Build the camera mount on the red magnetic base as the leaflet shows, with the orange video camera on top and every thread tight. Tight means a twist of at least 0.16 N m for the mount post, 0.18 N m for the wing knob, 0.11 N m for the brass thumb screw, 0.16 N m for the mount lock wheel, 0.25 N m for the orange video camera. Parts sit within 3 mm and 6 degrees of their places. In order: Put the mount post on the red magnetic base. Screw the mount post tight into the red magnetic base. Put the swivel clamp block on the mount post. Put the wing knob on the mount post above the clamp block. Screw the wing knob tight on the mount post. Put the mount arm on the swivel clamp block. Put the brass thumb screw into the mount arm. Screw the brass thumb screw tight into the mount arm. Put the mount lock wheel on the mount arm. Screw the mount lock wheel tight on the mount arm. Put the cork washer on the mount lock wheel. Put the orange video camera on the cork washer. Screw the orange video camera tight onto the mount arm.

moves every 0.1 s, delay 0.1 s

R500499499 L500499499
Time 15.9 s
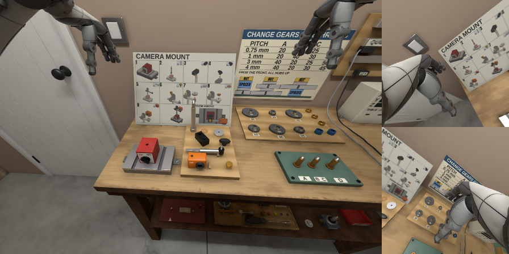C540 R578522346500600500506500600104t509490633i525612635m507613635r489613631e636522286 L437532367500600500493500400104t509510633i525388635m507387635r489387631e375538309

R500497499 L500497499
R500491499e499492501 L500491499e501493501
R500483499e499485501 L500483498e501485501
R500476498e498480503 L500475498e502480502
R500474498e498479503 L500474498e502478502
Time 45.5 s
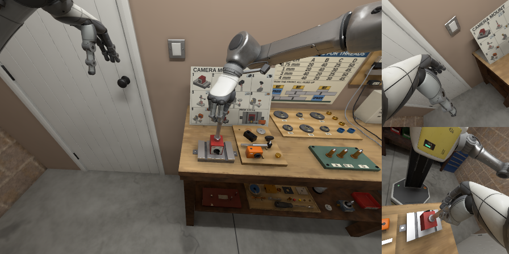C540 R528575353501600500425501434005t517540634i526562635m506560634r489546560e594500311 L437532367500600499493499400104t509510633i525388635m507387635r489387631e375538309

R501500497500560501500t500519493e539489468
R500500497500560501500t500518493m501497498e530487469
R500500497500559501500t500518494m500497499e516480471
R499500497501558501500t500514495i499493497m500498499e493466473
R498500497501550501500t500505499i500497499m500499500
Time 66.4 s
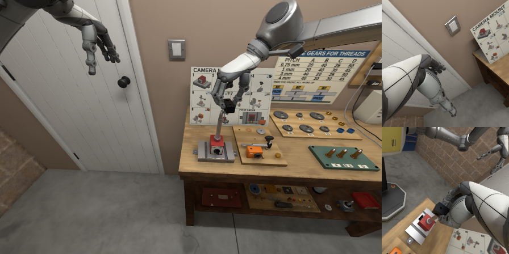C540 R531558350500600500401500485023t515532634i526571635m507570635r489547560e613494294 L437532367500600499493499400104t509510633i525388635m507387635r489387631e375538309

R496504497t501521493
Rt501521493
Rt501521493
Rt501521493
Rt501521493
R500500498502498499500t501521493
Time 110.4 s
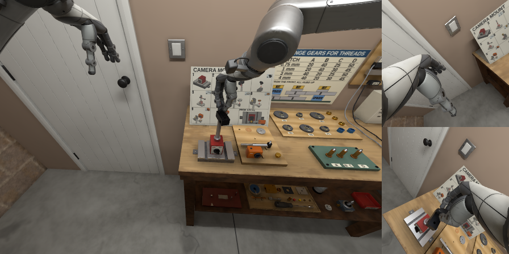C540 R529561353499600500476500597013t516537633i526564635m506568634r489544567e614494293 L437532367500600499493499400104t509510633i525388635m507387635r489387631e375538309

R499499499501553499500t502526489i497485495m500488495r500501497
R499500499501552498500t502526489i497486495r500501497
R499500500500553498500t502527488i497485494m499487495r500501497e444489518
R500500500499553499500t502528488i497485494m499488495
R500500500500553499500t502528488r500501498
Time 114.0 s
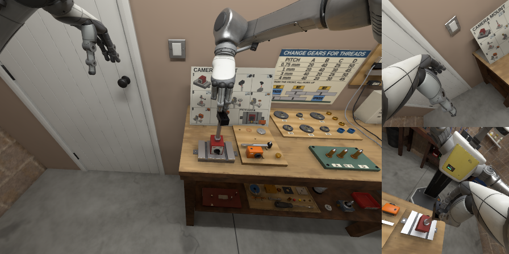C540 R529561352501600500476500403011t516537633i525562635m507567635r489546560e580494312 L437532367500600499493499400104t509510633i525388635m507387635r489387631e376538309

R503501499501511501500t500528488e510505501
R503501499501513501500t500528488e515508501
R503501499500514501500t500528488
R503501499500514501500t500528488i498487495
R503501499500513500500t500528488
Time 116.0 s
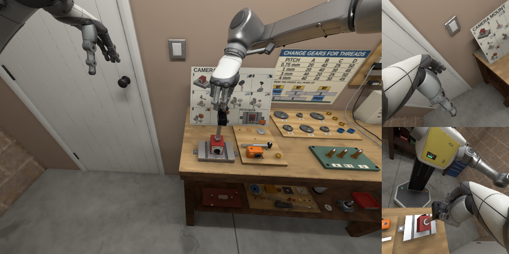C540 R529561353500600500440500420012t516537633i526562635m508568635r489546560e591494308 L437532367500600499493499400104t509510633i525388635m507387635r489387631e376538309

Rt500527488
Rt500527488
R501499498500500500500t500527488
Rt500527488
Rt500528488
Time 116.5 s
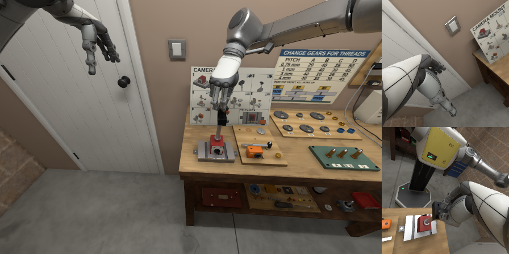C540 R528561353501600499441500420012t516537633i525562635m506568634r489546560e590494308 L437532367500600499493499400104t509510633i525388635m507387635r489387631e376538309

Rt499528488
Rt499528488
R502500499t499514495i499494498m500493498
R503501499501501501500t500500499i500500501m500499500
Rt500499500i500501500m500501500
R503501499501501501500
R505500498500498501500t500501500i500501499m500501499
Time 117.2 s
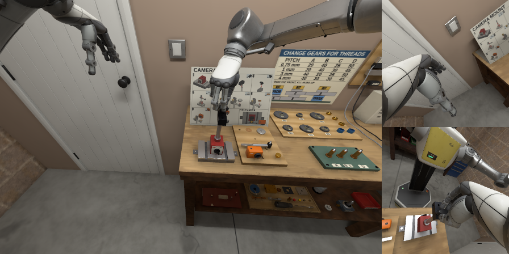C540 R529561353501600500440500420016t516534633i526563635m506569635r489546560e590494308 L437532367500600499493499400104t509510633i525388635m507387635r489387631e375538309

R509496495500493501500t500500499i500501500m500501500
R515496493500486500500t499496500i500505500m500504500r500500501
R520500491500478500500t499492500i500510500m500507500r500498505
R524506493500469500500t499493501i500509500m500506500r500499506
R527512497500461500500m500502501r500499506e490509510
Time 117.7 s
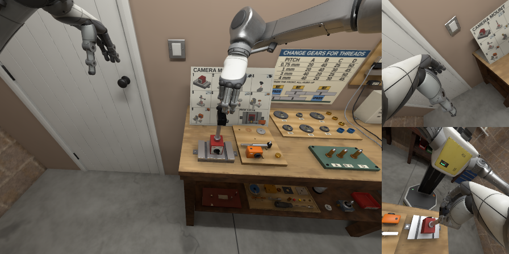C540 R536561350500600500462500408028t515529633i526571635m506576635r489545563e592494308 L437532367500600499493499400104t509510633i525388635m507387635r489387631e375538309

R526517500500455500500t500501501i500500501m500496501r500499506e486508511
R524518501500451499500i500498500e486507510
R522518501500449499500r500499503e488504507
R521518501500449499500e492501503
R521517501500449499500e497498500
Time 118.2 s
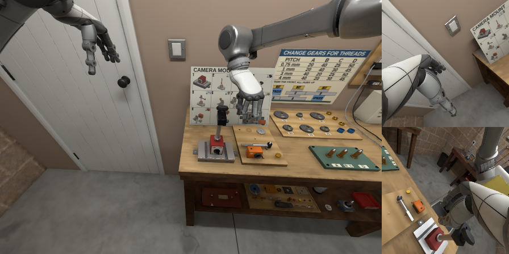C540 R549570350499600500545501411027t515529635i526572635m506573636r489543571e588497311 L437532367500600499493499400104t509510633i525388635m507387635r489387631e375538309

R520517502500448499500e502496497
R519517503500448499500e508495494
R518517503501448499500e514495491
R518517503501448499500e521496488
R518518503500448499500e527498485
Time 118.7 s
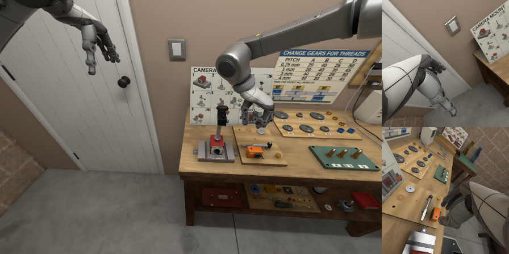C540 R560580352500600500599500485027t515529635i526572635m506573636r489543571e592494307 L437532367500600499493499400104t509510633i525388635m507387635r489387631e375538309

R519518503500448500500e534501482
R519518503500449500500e540505479
R519519503501449500500e544509475
R520521503501451501500e547515472
R520522503501454501500e546519472
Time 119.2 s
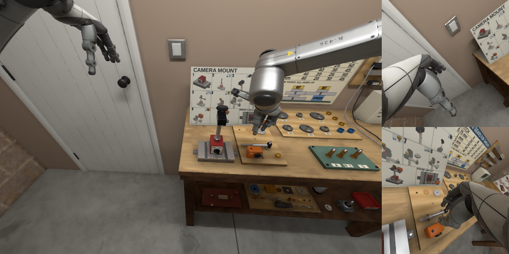C540 R569590355500600500571500571027t515529635i526572635m506573636r489543571e611495297 L437532367500600499493499400104t509510633i525388635m507387635r489387631e375538309

R519521502501459500500
R517520502501466500500
R514518502501474501500
R511515501500481501500
R507512500500487501500
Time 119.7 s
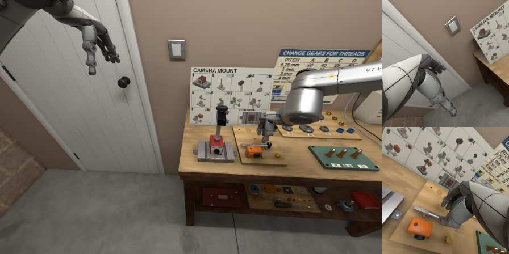C540 R578601357501600500516500599027t515529635i526572635m506573636r489543571e629504284 L437532367500600499493499400104t509510633i525388635m507387635r489387631e375538309

R504508500501493501500
R502503500501497500500
hold
hold
hold
hold
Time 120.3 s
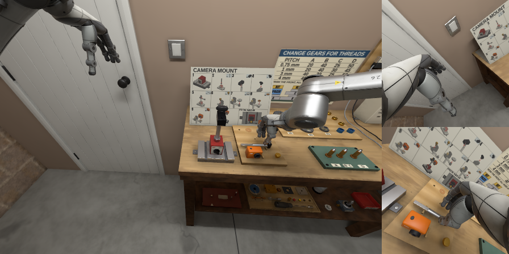C540 R579604358500600500506500600027t515529635i526572635m506573636r489543571e633507282 L437532367500600499493499400104t509510633i525388635m507387635r489387631e375538309

R499499499
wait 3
R500502498
R501506498
R501510498500501500500
R501512498
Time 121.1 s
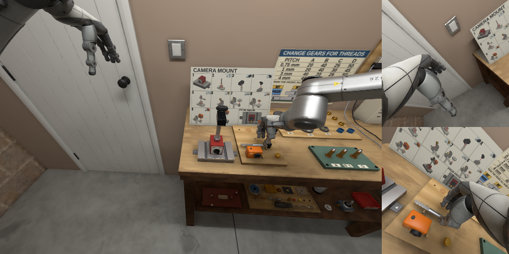C540 R579605358500600500506500600027t515529635i526572635m506573636r489543571e633508282 L437532367500600499493499400104t509510633i525388635m507387635r489387631e375538309

R501512499
R500512499t500502500m500498500
R500509499t501505500i500496501m500494500e496503507
R500505499t501505500i500492501e497501505
R500502499t501506500i500495500m500494500e498501504
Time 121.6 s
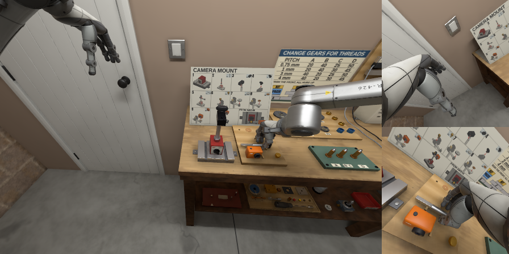C540 R580612357500600500507500600023t515531635i526571635m506570636r489543571e632510285 L437532367500600499493499400104t509510633i525388635m507387635r489387631e375538309

R500501499t501505500i500494500m500494500
Rt500503500i500498500m500498500
Rt501508497i499494498m500496498r500500499
Rt502518493i498490496m500492495r500500497
Rt502521492i498489496m500490495
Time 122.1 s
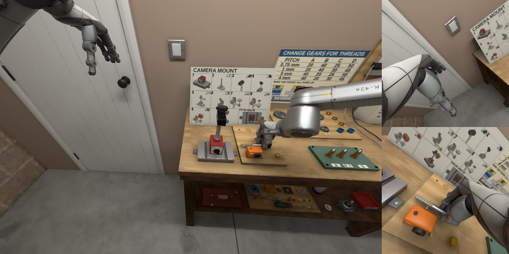C540 R580613357500600500507500600010t516537634i526563636m507564635r489543571e632511286 L437532367500600499493499400104t509510633i525388635m507387635r489387631e375538309

Rt502521492i498489496r500500497
Rt502523491i498488495m499490495r500500497
Rt502522491r500500497
Rt502522491r500501497
R500498499t502524490i498487495m499489495r500501497
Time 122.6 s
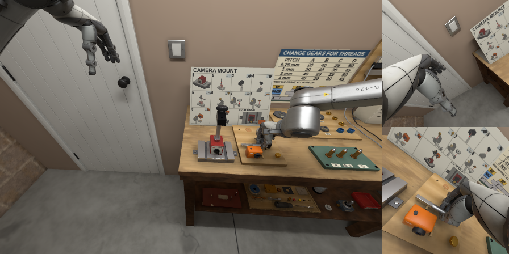C540 R580613357500600500507500600009t517538634i526563635m507563635r489543565e632511286 L437532367500600499493499400104t509510633i525388635m507387635r489387631e375538309

R500492498t502525490r500501497
R499484498t502525490i497486495r500501497
R496475497t502525490
R493467495t502525490r500501498
R483461490t502525489r500502499
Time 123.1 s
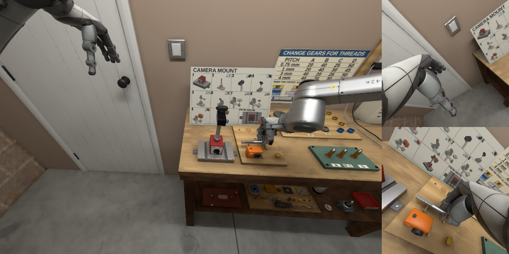C540 R579605357500600500507500600008t517538634i525563635m506563635r489545561e632508283 L437532367500600499493499400104t509510633i525388635m507387635r489387631e375538309

R473458486t502525489e491479494
R466457483500501500500t502525489e486476498
R465457482t502525490e484476499
R470459482499502500500t502524490e486478498
R476462483499502500500t501524490e488481496
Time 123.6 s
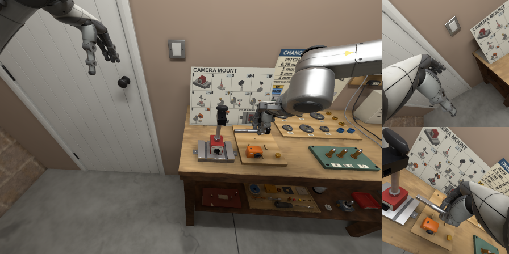C540 R564583349500600501508499600008t517539633i525563636m506563635r489547560e628497279 L437532367500600499493499400104t509510633i525388635m507387635r489387631e375538309

R482467486t501524490e492485495
R487473488t501524490e494489495
R489482491t501524490
R490489494t501524490
R494495497t501524490i498485494
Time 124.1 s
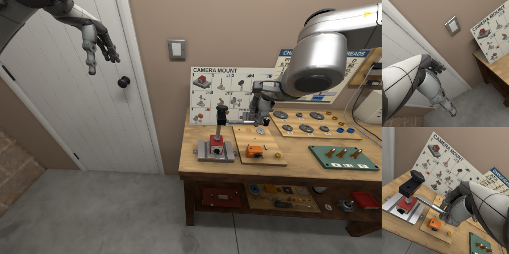C540 R556569344500600501510499600008t517539633i525563636m506563635r489547560e624489276 L437532367500600499493499400104t509510633i525388635m507387635r489387631e375538309

Rt501524490
Rt501524490
Rt501524490
R500499498500500501500t501524490
R501500498501500502500t501524490
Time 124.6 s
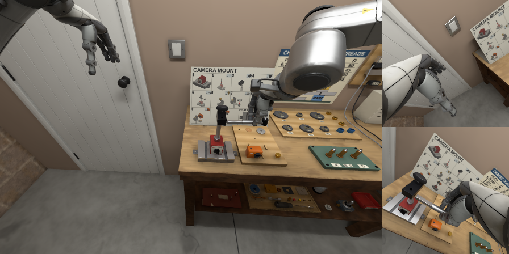C540 R555569343500600500510500600008t517539633i526563635m506563635r489547560e623488276 L437532367500600499493499400104t509510633i525388635m507387635r489387631e375538309

R501501499502500503500t501524490
R501501498503500504500t501524490
R501501498503501505500t501524490
R500500498t501524490
R498500499t501524490
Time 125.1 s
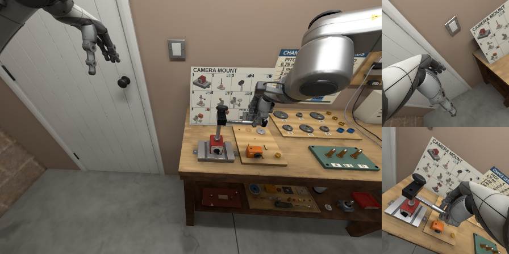C540 R554570343494600504511497599008t517539633i526563635m506563635r489547560e626490274 L437532367500600499493499400104t509510633i525388635m507387635r489387631e375538309

R497499500t500524490
R497499500t500524490
R497499499t500524490
R497499498t500524490
R496499499t500524490
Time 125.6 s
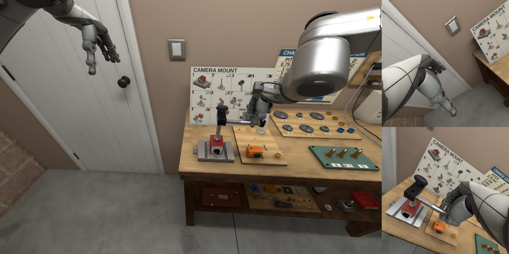C540 R553570343494600504511497599008t517538633i526563635m506563635r489547560e625490275 L437532367500600499493499400104t509510633i525388635m507387635r489387631e375538309

R495499499t500524490
R495499499t500524490
R495499499t500524490
R495499500t500524490
R495499500t500524490
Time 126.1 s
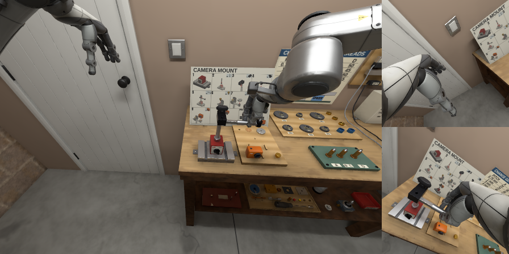C540 R550570344494600504511497599008t517539633i526563635m506563635r489547560e623489277 L437532367500600499493499400104t509510633i525388635m507387635r489387631e375538309

R495498499t500524490
R494498499t500524490
R494499499t500524490
R494499500t500524490
R495499500t500524490
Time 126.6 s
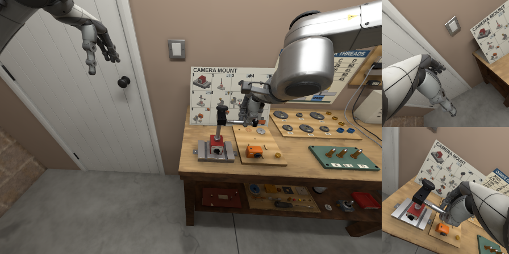C540 R547570344494600504511497599008t517538633i526563635m506563635r489547560e621488280 L437532367500600499493499400104t509510633i525388635m507387635r489387631e375538309

R495499499t500524490
R494499499t500524490e493496504
R494499499t500524491
R494498499t500524491
R495499499t500524490
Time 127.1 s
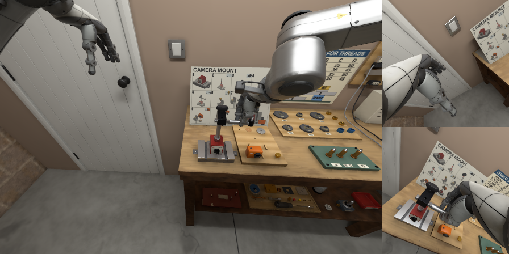C540 R544570344494600504511497599008t517538634i526563635m506563635r489547560e617486282 L437532367500600499493499400104t509510633i525388635m507387635r489387631e375538309

R496499499t500524490
R496499499t500524490
Rt500524490
R499499499t499524490i497485494
R499499499t499524490
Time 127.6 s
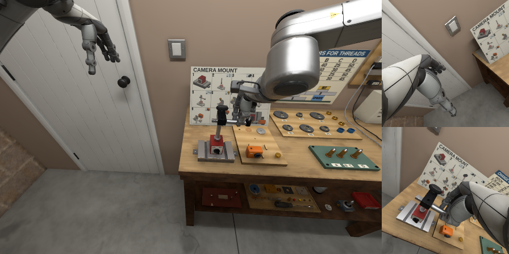C540 R542570344494600504511497599008t517538634i526563635m506563635r489547560e615486283 L437532367500600499493499400104t509510633i525388635m507387635r489387631e375538309

Rt499524490
Rt499524490
R500499499t499524490
R499499499t499524490
Rt499524490
Rt499524490
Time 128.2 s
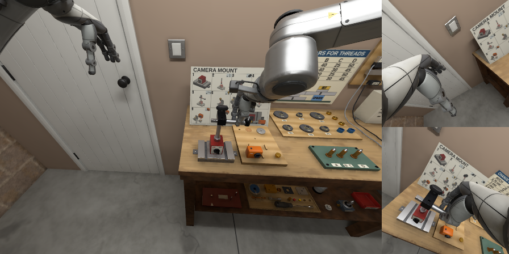C540 R541570345494600504511497599008t517538634i526563635m506563635r489547560e615486284 L437532367500600499493499400104t509510633i525388635m507387635r489387631e375538309

Rt499524490
Rt499524490
Rt499524490
R500499499500499500500t499524490
R501499500500497500500t499524490
R502499501501496500500t499524490
R502499501501495500500t499524490
R502499501500495500500t499524490m500490495
R502499501500497500500t499525490
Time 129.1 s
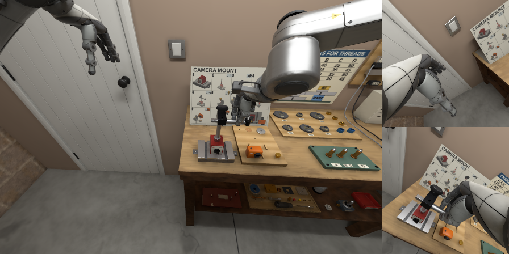C540 R542570345494600504505496600008t517538634i526562635m506562635r489547560e617487283 L437532367500600499493499400104t509510633i525388635m507387635r489387631e375538309

R502499501500498500500t499525490m500491496
Rt499525490
Rt499525490
R501499499501500500500t499525490
Rt499525490
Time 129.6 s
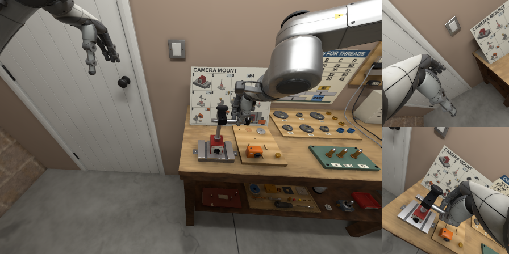C540 R542570346493600504502497600008t516538634i526562635m507562635r489547560e618488283 L437532367500600499493499400104t509510633i525388635m507387635r489387631e375538309

Rt499525490
Rt499519493i497489495m499493497
Rt500507498i499496499m500498499
R501500500500499500500t500499500i501500500m500501500
Ri501501500
R502498499i500501500m500501500
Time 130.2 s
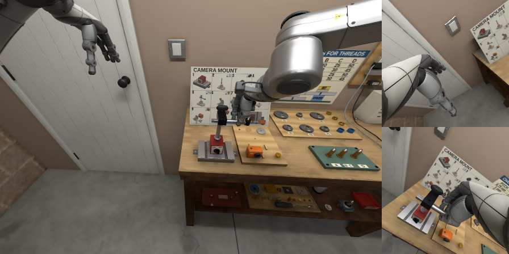C540 R542570346494600504501496600011t516535634i526563636m507563635r489547560e618488283 L437532367500600499493499400104t509510633i525388635m507387635r489387631e375538309

R503491499t500500499i500501500m500501500
R505482499500502500500t500498500i500503500m500503500
R514477498500505500500t499494500i500507500m500507500r500499503
R523478497499507500500t499493500i499509500m500508500r500497506e512497482
R532488498499509500500t499495500r500497507e514501482
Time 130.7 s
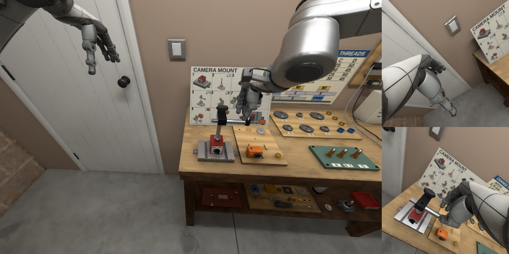C540 R546563345494600504506496600021t515531634i526569635m507568635r489546562e621487278 L437532367500600499493499400104t509510633i525388635m507387635r489387631e375538309

R538502498499512499500t500500501i500501500m500501500r500498507
R542518499498516499500t500498500i500502500m500503500
R543530499498520498500t500498500r500500503
R542538499498523498500
R540542499498524498500e499508512
